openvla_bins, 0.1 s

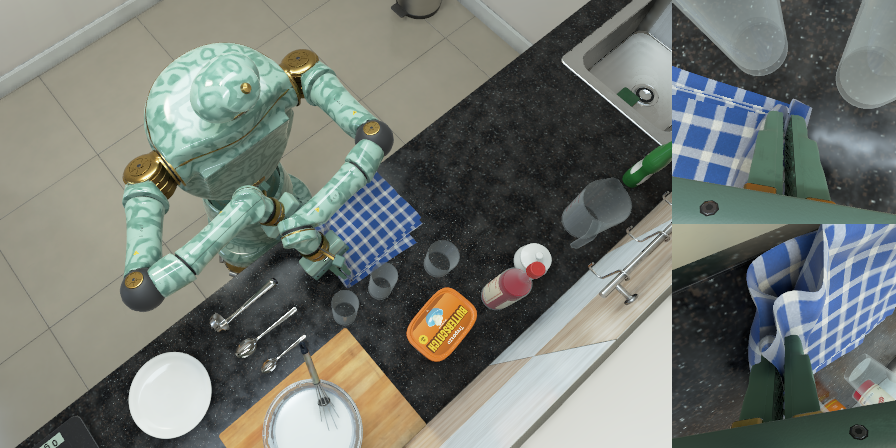R -69 4 1284, 64 23 73, 58 -77 -27, 4. L 20 122 1237, 50 50 70, -71 70 1, 4. Camera 1280, -1 -33 -94

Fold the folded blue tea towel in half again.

121 136 134 128 128 128 1 120 137 134 129 128 128 13
